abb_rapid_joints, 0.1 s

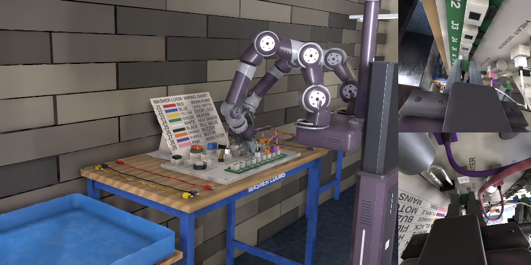R joints -16 30 49 61 61 46 60, 489 79 76, 0 65 -76, -100 0 0, 17. L joints 41 11 52 98 -144 -53 -162, 294 252 74, 0 -63 -78, 100 0 0, 17. Torso joints 751. Base. Camera -636 1673 479, 63 -75 -20, -76 -65 1
T_ROB_R: MoveAbsJ [-15.8,30.3,48.9,60.5,60.6,45.9,59.8], vmax, fine, tool0;
T_ROB_R: g_MoveTo 17.1;
T_ROB_L: MoveAbsJ [40.8,11.5,51.7,98.2,-143.6,-52.7,-162.2], vmax, fine, tool0;
T_ROB_L: g_MoveTo 17.1;
Set_torso [750.5];
Set_base [0.0,0.0,0.0];

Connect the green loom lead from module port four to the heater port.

T_ROB_R: MoveAbsJ [-15.9,30.6,49.2,60.3,61.0,45.5,59.2], vmax, fine, tool0;
T_ROB_R: g_MoveTo 0.0;
T_ROB_L: MoveAbsJ [41.0,11.5,52.2,98.2,-143.3,-52.0,-163.0], vmax, fine, tool0;
T_ROB_L: g_MoveTo 0.0;
Set_base [0.1,-0.2,0.0];
